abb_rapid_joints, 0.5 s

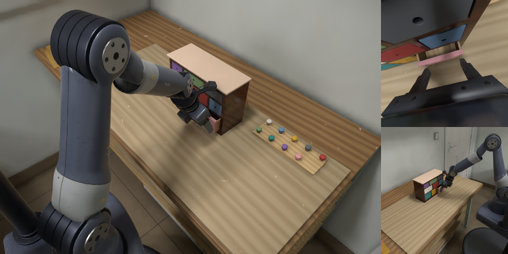R joints -28 30 99 -16 28 30, 504 206 65, 41 7 -91, 18 -98 0, 76. Torso joints 398. Base. Camera 116 -354 747, 37 59 -72, 85 -52 1
MoveAbsJ [-28.2,30.1,98.9,-15.9,28.2,30.2], vmax, fine, tool0;
g_MoveTo 76.2;
Set_torso [398.2];
Set_base [0.0,0.0,0.0];

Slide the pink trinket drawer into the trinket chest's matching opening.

MoveAbsJ [-27.7,32.2,95.6,-14.9,29.3,28.8], vmax, fine, tool0;
Set_base [0.0,-0.1,0.0];
